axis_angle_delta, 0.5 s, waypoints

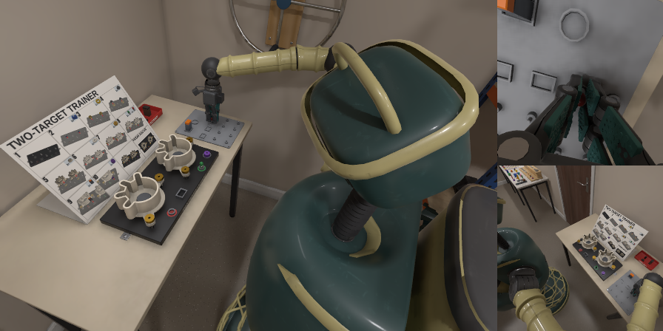R 698 -479 36, 0 0 -100, 22 -98 0, 8. Base. Camera 101 324 737, 31 -64 -70, -85 -51 9

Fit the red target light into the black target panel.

position: 0.0 0.0 0.7; rotation: -0.97 -0.12 0.19 0.1; gripper: 0.0
base: 0.0 0.0 0.0
